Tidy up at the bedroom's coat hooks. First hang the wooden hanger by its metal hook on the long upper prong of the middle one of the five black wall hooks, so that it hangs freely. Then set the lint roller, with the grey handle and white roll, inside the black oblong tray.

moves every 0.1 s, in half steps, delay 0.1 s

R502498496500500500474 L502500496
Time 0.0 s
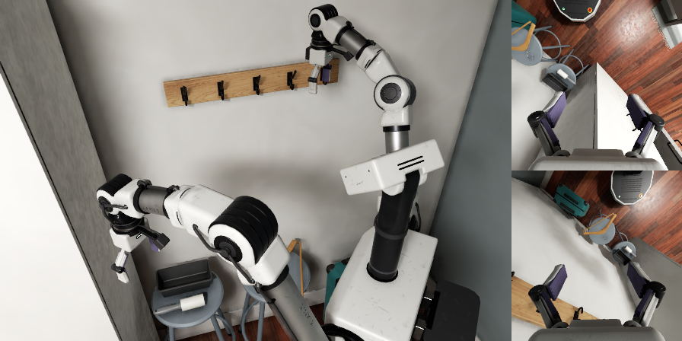C536 R548633550499600500449499414096e592617498 L423681410500600500449500414096e491617369

R494512499500496500500
R481534507499490497500
R467562513497482497500
R456584519497476497500
R451598519495470497500
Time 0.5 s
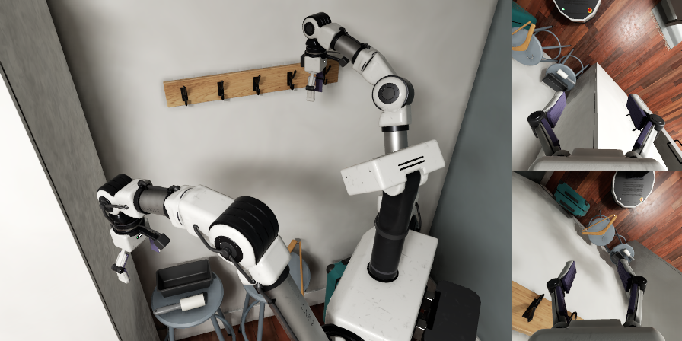C536 R541646554502600498460499408070e591618500 L423681410500600500449500414096e491617370

R453604516495468497500
R457606511496468498500
R461610508496468498500
R464612505496466500500
R466612502493464501500
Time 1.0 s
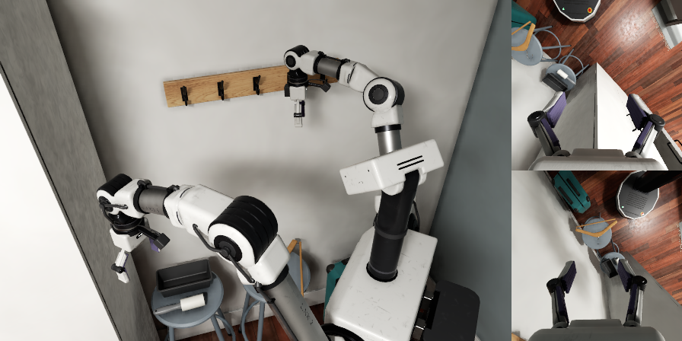C536 R530673557506600494487495401070e587623507 L424681410500600500449500414096e491617369

R469614501495464502500
R472614498495464502500
R476616495495462502500
R478616494494462504500
R481616493494460504500
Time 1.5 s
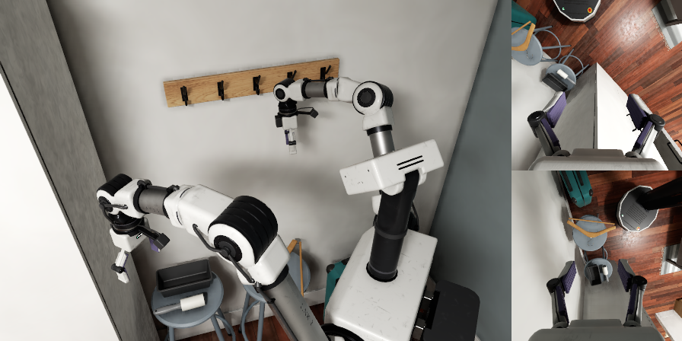C536 R524699557507599491515490402070e581629514 L423681410500600500449500414096e491617369

R485618491496458505500
R485616491496458505500
R485616489495460506500
R486616487495458506500
R486616487497458507500
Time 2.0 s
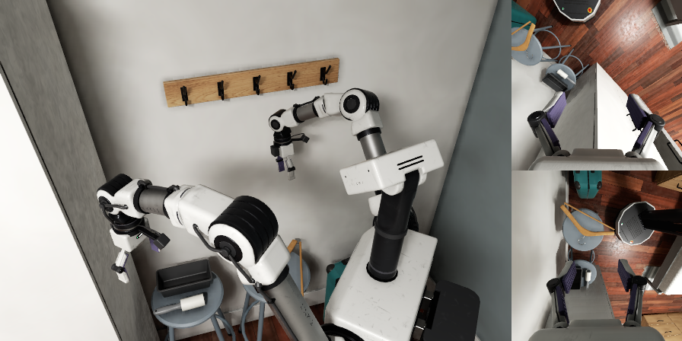C536 R520728556508599488548486413070e573638521 L423681410500600500449500414096e491617369

R486616487497458507500
R486616487497460507500
R486616487498460508500
R486616487500460509500
R486618487501460507500
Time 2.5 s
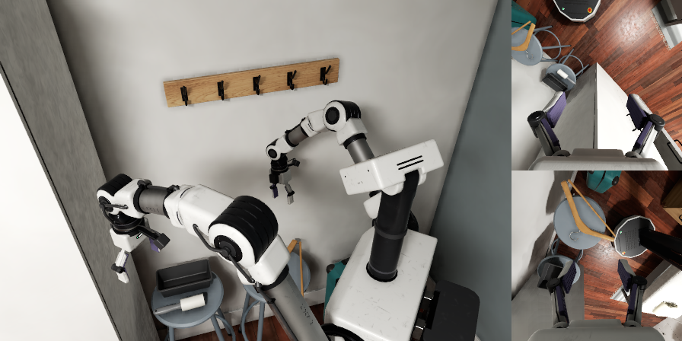C536 R516757553507599488575487435070e561650526 L423681410500600500449500414096e491617369

R486618487501462507500
R486618487501462507500
R488616488503462508500
R488616488504462506500
R489618486504464506500
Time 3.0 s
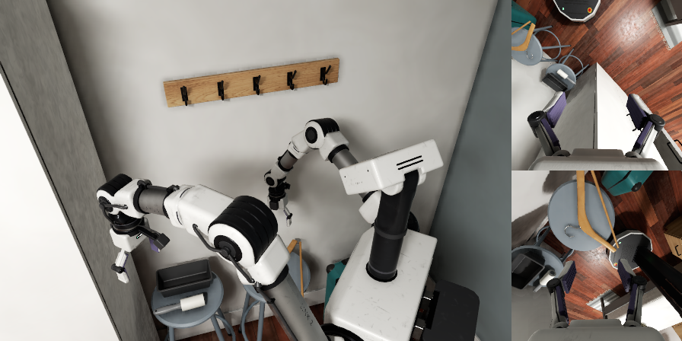C536 R513787551506599491592491463070e546668528 L423681410500600500449500414096e492617369

R490618484504464506500
R492618485505462509500
R491616487505462509500 L502498496
R492616485505464509500
R492616485506466507500
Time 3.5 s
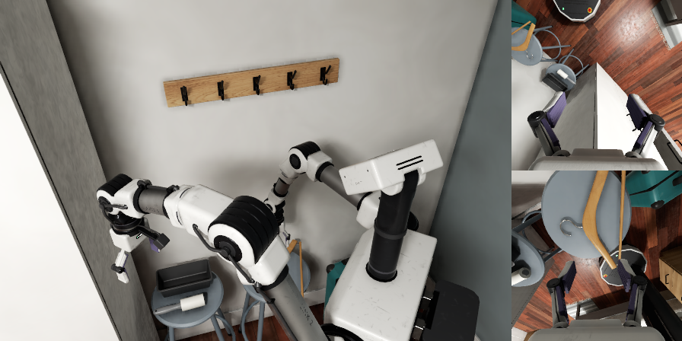C536 R511816548504600495600496493070e534691526 L423681410500600500449500414096e492617369

R492618485507468508500
R491618487506472507500
R492618488506476505500
R496602489505484504500
R500580491503490503500
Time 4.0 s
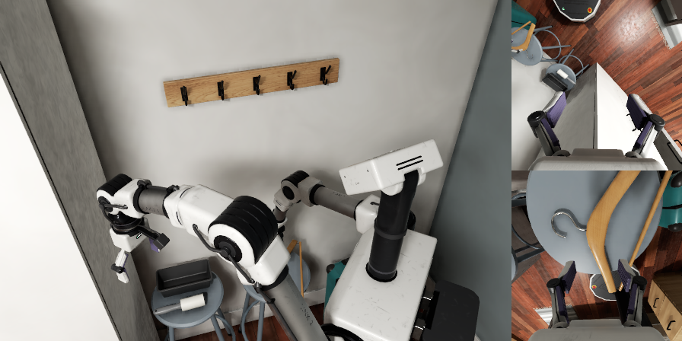C536 R509845545502600499599498514070e529719520 L423681410500600500449500414096e492617369

R498550495
R499526497
R499510497
hold
hold
